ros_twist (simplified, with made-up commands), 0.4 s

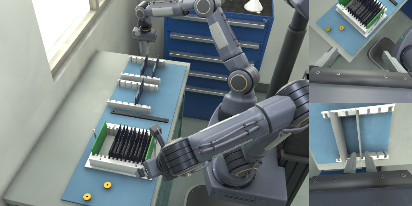R 542 -437 127, -1 0 -100, 100 -1 -1, 20. L 310 350 272, 33 -42 -85, -79 -61 0, 110. Base. Camera 197 908 1058, 16 -72 -68, -98 -22 0

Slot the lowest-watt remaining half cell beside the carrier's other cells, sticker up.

right_twist: {linear: {x: 0.000, y: -0.001, z: -0.103}, angular: {x: 0.00, y: 0.00, z: 0.00}}
right_gripper: {position: 0.020}
left_twist: {linear: {x: 0.000, y: 0.000, z: 0.000}, angular: {x: 0.00, y: 0.00, z: 0.00}}
left_gripper: {position: 0.110}
cmd_vel: {linear: {x: 0.000, y: 0.000}, angular: {z: 0.000}}
